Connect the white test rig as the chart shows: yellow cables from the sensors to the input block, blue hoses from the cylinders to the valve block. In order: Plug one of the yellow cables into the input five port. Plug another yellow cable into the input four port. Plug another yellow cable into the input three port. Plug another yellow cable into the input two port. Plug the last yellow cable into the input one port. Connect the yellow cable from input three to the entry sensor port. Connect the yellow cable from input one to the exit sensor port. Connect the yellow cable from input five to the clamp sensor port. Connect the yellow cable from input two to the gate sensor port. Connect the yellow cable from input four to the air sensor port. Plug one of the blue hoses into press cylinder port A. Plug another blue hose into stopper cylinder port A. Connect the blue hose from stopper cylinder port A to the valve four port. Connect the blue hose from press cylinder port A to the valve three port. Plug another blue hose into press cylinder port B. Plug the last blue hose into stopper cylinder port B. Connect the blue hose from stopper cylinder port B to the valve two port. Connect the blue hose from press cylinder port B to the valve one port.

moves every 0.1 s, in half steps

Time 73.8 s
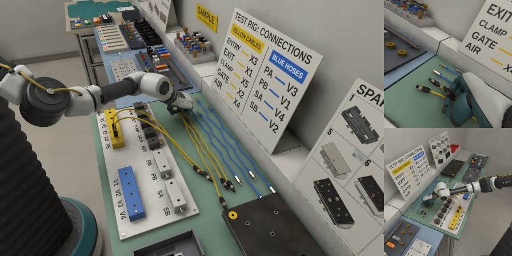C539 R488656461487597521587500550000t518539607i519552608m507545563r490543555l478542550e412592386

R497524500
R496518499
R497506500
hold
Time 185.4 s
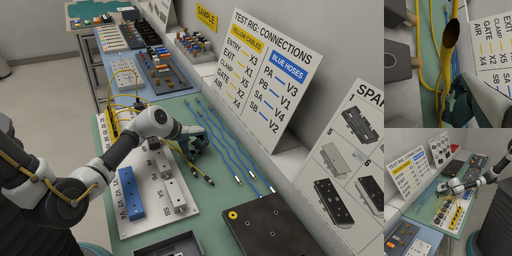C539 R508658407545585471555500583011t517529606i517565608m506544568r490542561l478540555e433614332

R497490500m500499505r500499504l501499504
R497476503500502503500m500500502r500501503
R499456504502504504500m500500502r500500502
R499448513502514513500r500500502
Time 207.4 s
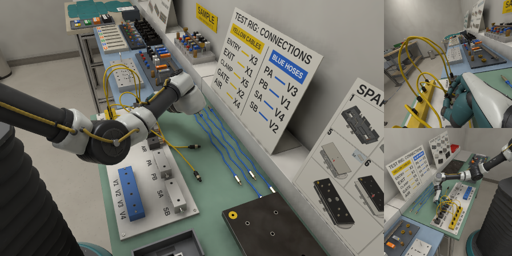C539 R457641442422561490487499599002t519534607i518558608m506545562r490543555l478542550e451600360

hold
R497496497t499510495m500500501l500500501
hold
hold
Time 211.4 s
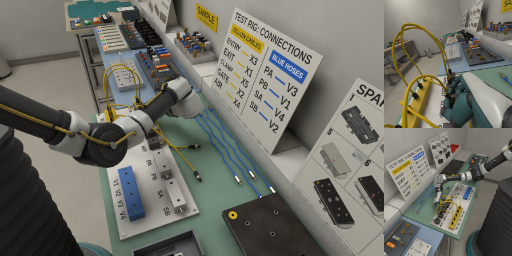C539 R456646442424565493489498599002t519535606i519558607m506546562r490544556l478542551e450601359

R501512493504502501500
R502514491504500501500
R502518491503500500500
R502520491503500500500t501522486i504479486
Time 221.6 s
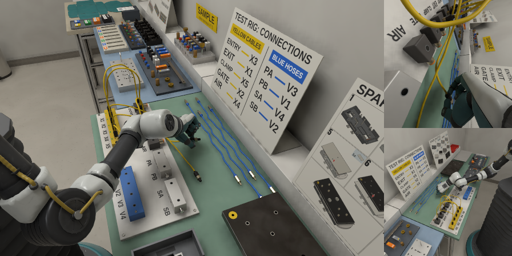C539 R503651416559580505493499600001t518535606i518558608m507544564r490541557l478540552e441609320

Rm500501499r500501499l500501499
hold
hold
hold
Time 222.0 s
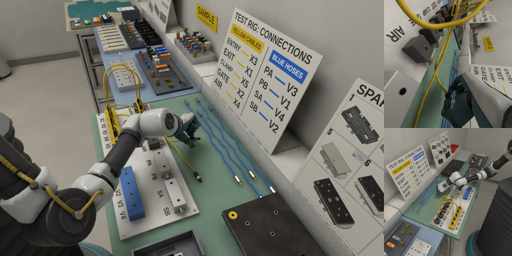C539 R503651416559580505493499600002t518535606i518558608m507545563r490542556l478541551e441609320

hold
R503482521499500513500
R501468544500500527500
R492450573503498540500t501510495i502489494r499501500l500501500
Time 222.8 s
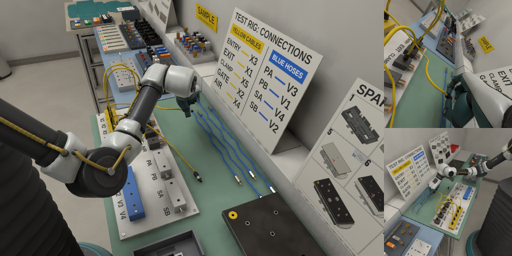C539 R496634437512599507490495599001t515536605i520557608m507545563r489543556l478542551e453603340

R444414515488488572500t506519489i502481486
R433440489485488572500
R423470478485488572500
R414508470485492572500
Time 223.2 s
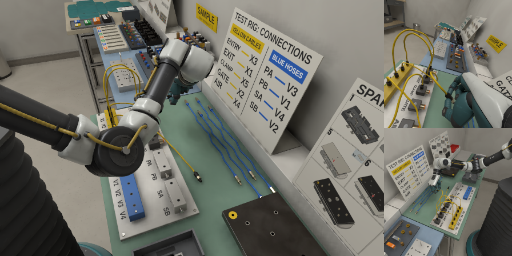C539 R481625435466594497483497599001t517535605i519557608m507545563r489543556l478542551e461595347

R411534468486496570500
R414550467487500566500
R423556473490502560500
R445554481493504542500
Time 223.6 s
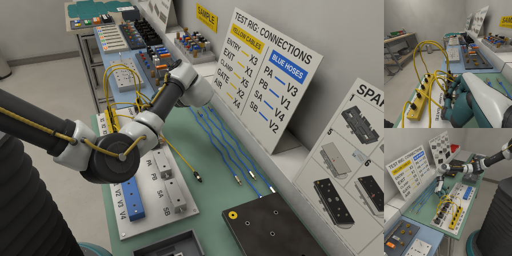C539 R464633430430571490484498599001t517535605i518557608m507545563r489543556l478542551e459597344

R465552488495502524500t504518490i504482487
R483540493496502510500t503514493i503486490m500500499r500501499l500500499
R493530496t502509496i502489493m500501498r500501498
R497514497500500500500t502507497i502491494m500500499r500501499
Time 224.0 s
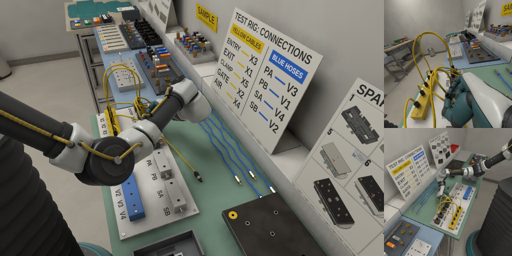C539 R461641429425565490485499599002t517535605i518558608m507546561r490543555l477542550e456600345

R498504499t502508497l501500500
Rm500500501
hold
hold
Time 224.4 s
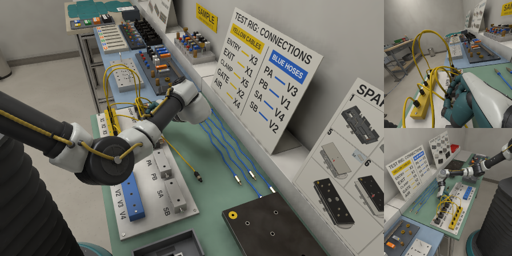C539 R461641429425565490485498599002t518534606i520558607m507545562r490544555l478542550e456600346

hold
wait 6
R494502498498496493500
R493508499496494489500
R493510499
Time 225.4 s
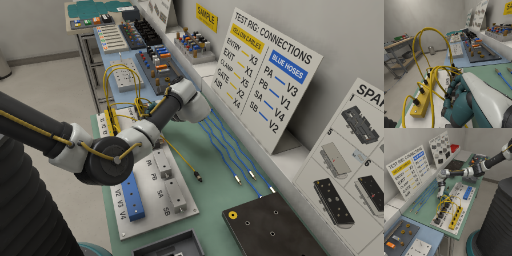C539 R461643428428568487483500599002t518534606i520558607m507546562r490544555l478542550e455600346

R496508499
R497508497t501511495i501490495r500500501
R498508499500498500500
R497508500
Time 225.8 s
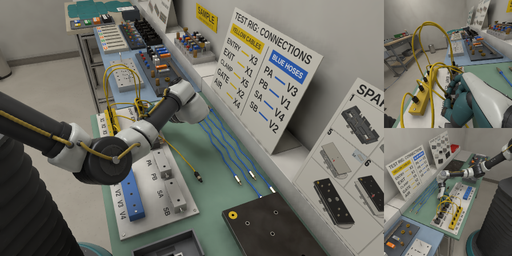C539 R460645428429569486482501598002t517535606i521558608m507546562r490544556l478542550e454601347

R497506500
R497504500
R500502500t502511495i499488494l500500501
R503504500t502513493i500486492
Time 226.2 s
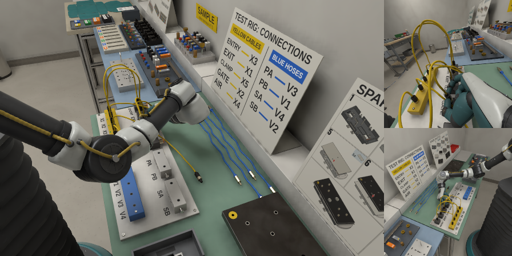C539 R461646428429569486481500598001t517535605i521558608m507546562r490544556l478542550e454601349

Rt502516492i501484490
R504504498t502518490i504482488
R506502500t502520488i504480486
R506502500t503522487i505479485
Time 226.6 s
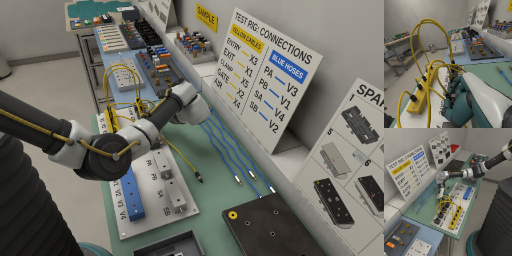C539 R461646428428568486481500598001t518535606i519558608m507546562r490544556l478542551e454601349

R506502500t502522486
Rt502522486
hold
hold
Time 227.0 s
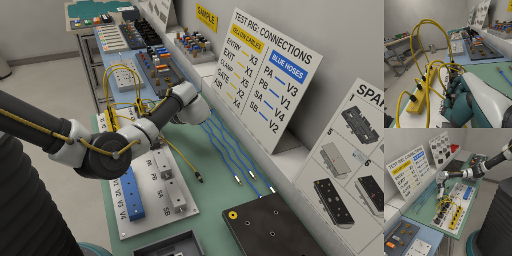C539 R461646429428568486481500598001t518535606i518558608m507546562r490544556l478542551e454601350

R505504497501502498500
R505506497503502500500
R504508495503500500500
R504510495503500500500
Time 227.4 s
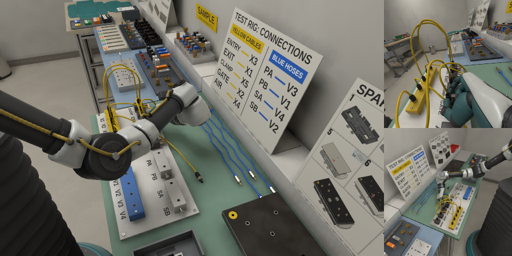C539 R461647429428568488482498598001t519535606i518558608m507546562r490544556l478542551e454600349

R505512494504500498500
R505516494
R504518493503502500500
R504520493503502500500
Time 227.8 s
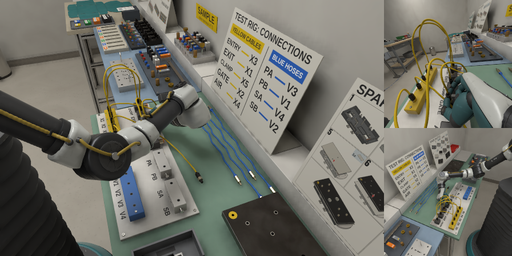C539 R461647429428569490481495598001t520536605i519558608m507546562r490544556l478542551e454600349

R505522491502500501500
R505522491500500500500
R504516493
hold
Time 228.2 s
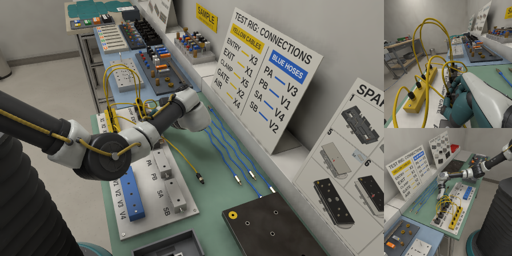C539 R462649428428569492481492598001t520536604i518558608m507546562r490544556l478542551e454601349

hold
R501508496t500518490i504480487m500499501r500499500l501499501
R500502497t499509496i502489493m500499505r500498503
R498498499t498498501i500501499m500499507r500497507l501497505
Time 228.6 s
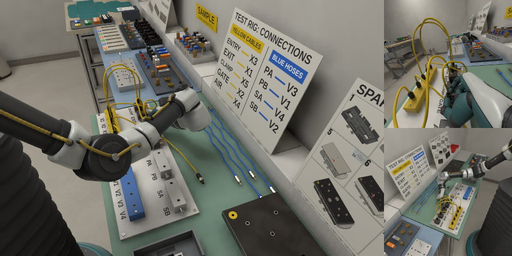C539 R462649428428569491481493598000t520536604i518559608m507544565r490542558l478541552e454601349

R499492502t497494503i499506500m500498509r500498508l500498504
R500492503t497493502i499506500m500498505l500499503
R505490504t497494501i499505500m500499504r500500502l500500502
R524482503i500501500m500501503r500500502
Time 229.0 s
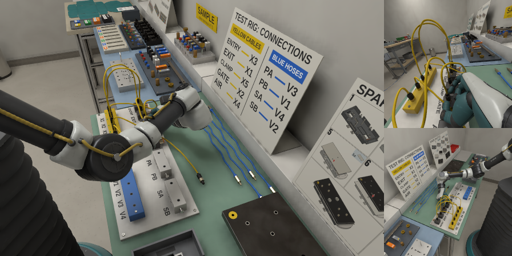C539 R463648429428569491482493598010t517529607i517565608m507542573r490540565l478539557e455600349

R544474501500500494500l501500502
R552478487493502475500t501501500
R546490471484504454500t501502500l500500502
R541492456480508440500l500500502
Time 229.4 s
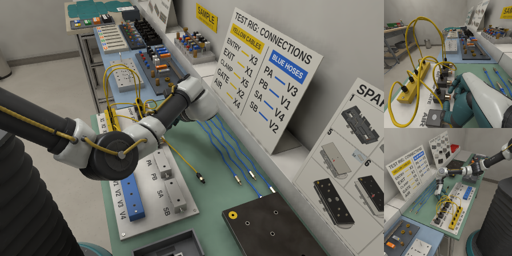C539 R473646426442581487483503599010t517529607i518564608m507544575r490540566l478539559e458598347

R542484452479512436500
R539474449479518436500
R536470449479524439500
R539472449479532442500
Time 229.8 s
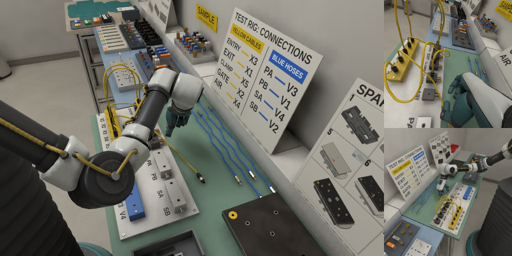C539 R483642416477595480502521598009t517530607i518564608m507544575r490540566l478539560e459598332

R546478450479538445500
R553490443481542449500
R555502437481544449500
R548518430481546452500
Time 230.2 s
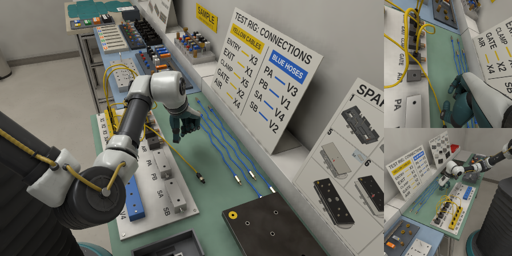C539 R494641404504596471538526589009t517530607i518564608m507544575r490540566l478539560e456599323

R535524430483550456500
R527520439487554460500
R527510451490554460500
R529508461489552464500
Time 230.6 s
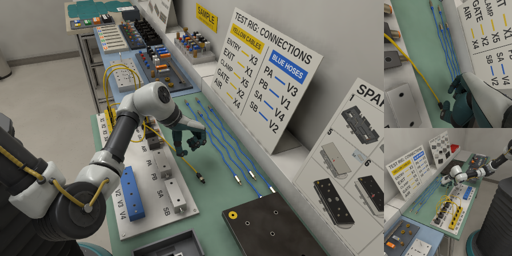C539 R501643392517590460572516568009t517530607i518564608m507544575r490540566l478539560e446606321

R532510464487546470500
R525518466483538477500
R516524466482530481500
R505524473484522488500
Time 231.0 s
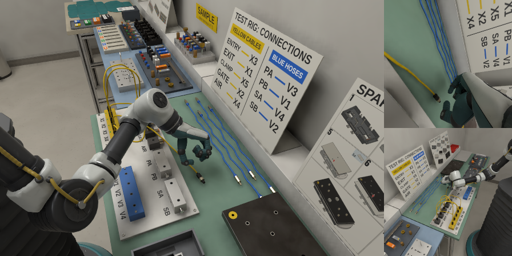C539 R506647385518583447588510547009t517530607i518564608m507544575r490540566l478539560e440611328

R500516479488514492500
R498508487
hold
hold
hold
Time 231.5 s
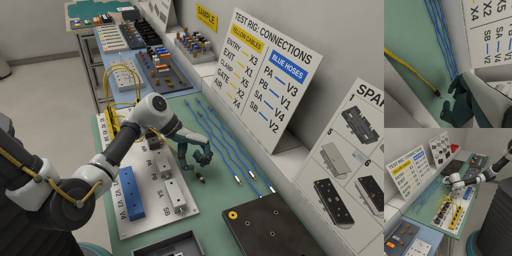C539 R506649383518580443590510543009t517530607i518564608m507544575r490540566l478539560e438612329

R505512497501492496500
R511526494502484491500
R509536492502486491500
R503532497
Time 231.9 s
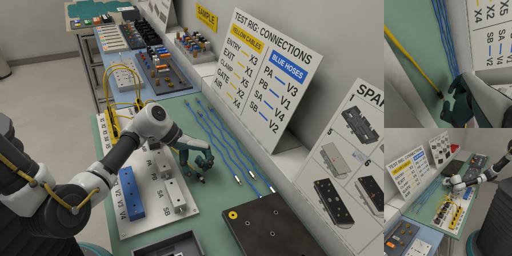C539 R508654382525580446587506549009t517530607i518564608m507544575r490540566l478539560e436612326

R497528500
R497520503
R500512503
R505502504
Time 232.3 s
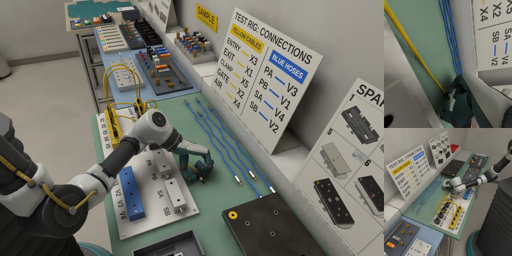C539 R508658382525580446587506549009t517530607i518564608m507544575r490540566l478539560e435613326

R507498504
R509496505
R506498505
R503498505
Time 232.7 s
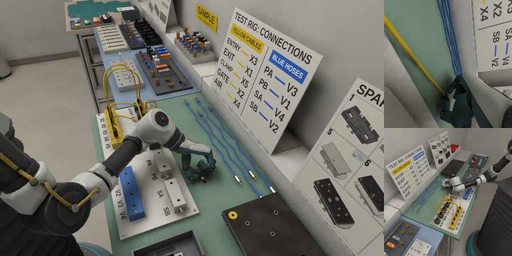C539 R509658383525580446587506549009t517530607i518564608m507544575r490540566l478539560e436613327

R500502503
R497506500
R496506499
hold
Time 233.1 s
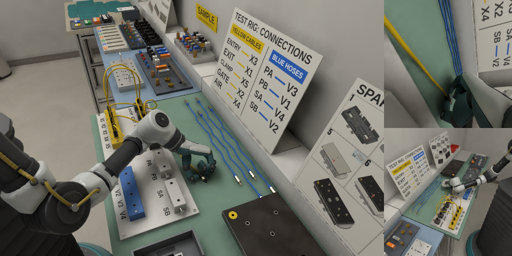C539 R509659383526580446587505549009t517530607i518565607m507544575r490540566l478539560e435613328

R497502500
hold
hold
Rt500504500i500496501
hold
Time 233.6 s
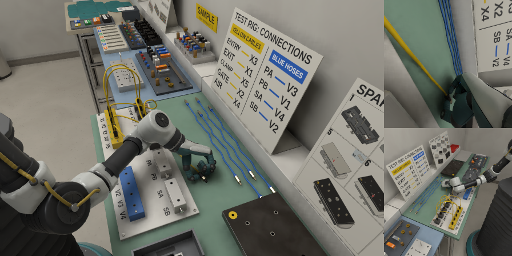C539 R510659383526580446587505549006t517532607i518563608m507544575r490540566l478539560e435613328

Ri500495501
Rt500502500i500495500
Rt500502500i500495500
Rt501501498i501497498m499500499r500500499
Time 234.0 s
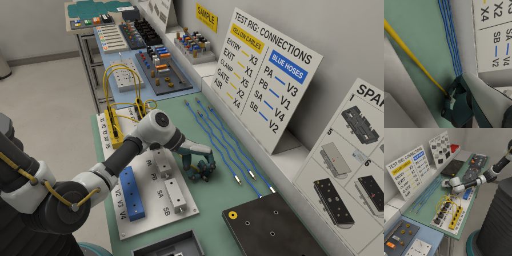C539 R510659383526580446587505549003t517534607i518560608m507544575r490540566l478539560e435613328

Rt501510494i502490494m500500497r500500497l501500498
Rt503518489i504483489
Rt502520488i504481488m500500497r500500497l501500497
R496496499t502520487i504480487m500500497r500500497
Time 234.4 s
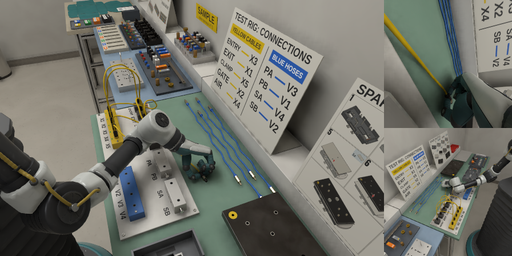C539 R510659383526580446587505549002t518534606i518559607m506544571r490540563l479539557e435613328

R496490499t502521487m500500497r500500497l501500497
R498480499i504479486m500500497r500500497
R500468500t502518490i503482489m500500497r500500497l500500498
R499462502t501513492i502486491m500500497r500501497l500500498
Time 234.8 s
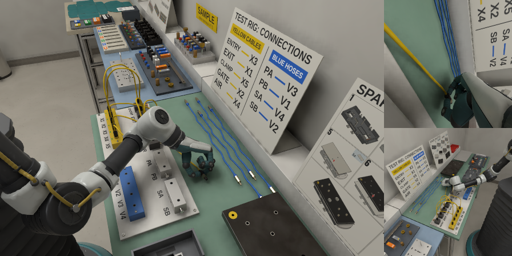C539 R510655383526580446587505549001t518535606i519559608m507544567r490540559l479539554e436612327

R497464500t500509495i501490494m500500497l500500498
R497472500m500500497r500501497l500501498
R497480500t501509495
R499488502
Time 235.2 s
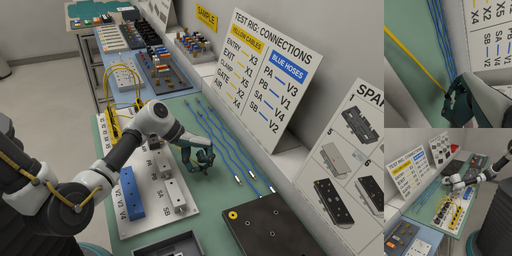C539 R509651383526580446587506549002t518534606i518558608m507544564r490541556l479540552e438612326

Rm500501499r500502499l500501499
hold
hold
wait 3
R499478510504498511500
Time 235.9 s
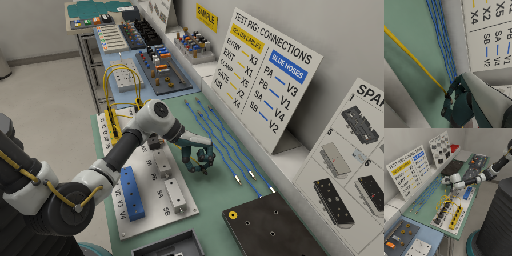C539 R509651383525580446587506549002t518534606i518558608m507545563r490543556l478541551e438611326

R497458519510496522500
R492436530512488535500t501510495i502489493l500501500
R484428536511482542500t501513493i503487491
R477418541509474545500t501510495i503489493
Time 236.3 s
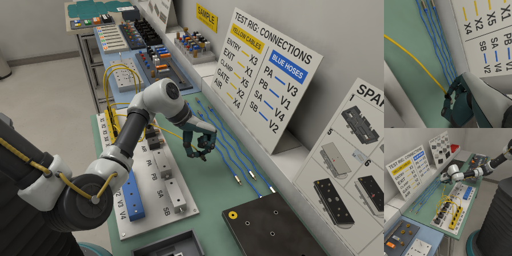C539 R507639389510588454579521558002t518534606i518558608m507545563r490543556l478542551e449605325

R472418542506468545500t501513494i503487492
R466422539505464549500t501515492i502485490r499500500
R463430539506462551500t502517491i501483489
R459442541511460555500t503519489i503481487
